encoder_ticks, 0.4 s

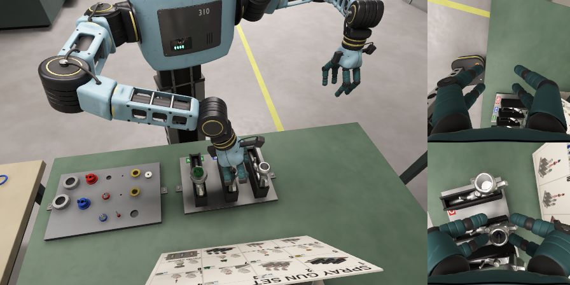R joints 93 29 -103 96 -90 57 -86, 508 -10 132, 17 33 -93, 89 -46 0, 30, tips 19 -23 109, 19 23 109, -19 23 109, -19 -23 109. L joints 62 96 -55 121 -86 90 21, 381 401 216, 9 -1 -100, 99 -9 9, 49, tips 19 33 131, 19 -33 131, -19 -33 131, -19 33 131. Torso joints 769. Base. Camera 830 -237 715, -59 26 -77, 40 92 1
3107,2377,875,3137,1023,2691,1074,30,19,-23,109,19,23,109,-19,23,109,-19,-23,109,2759,3136,1419,3424,1073,3071,2287,49,19,33,131,19,-33,131,-19,-33,131,-19,33,131,769,0,0,2048

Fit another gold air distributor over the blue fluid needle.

3150,2443,900,3202,1055,2734,1067,30,19,-23,110,19,23,109,-19,23,109,-19,-24,110,2759,3137,1419,3425,1073,3071,2288,49,19,33,131,19,-34,131,-19,-33,131,-19,33,131,769,0,0,2048
